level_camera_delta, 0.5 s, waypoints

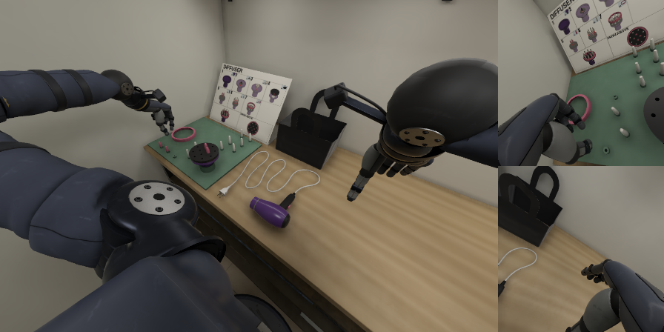R 242 262 227, 0 100 0, 76 0 65, 96, tips 15 -12 123, 21 106 124, 4 106 125, -13 107 122, -28 104 102. L -308 350 557, 0 100 0, -20 0 -98, 8, tips 15 -30 125, 15 -63 125, 6 -44 74, -10 -40 66, -21 -39 59. Base. Head 49 44. Camera 497, 0 70 71, 100 0 0

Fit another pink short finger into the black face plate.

R500500500 L447519525500491501501t500500500i501500500m500500500r500500500l500500500 B500500500
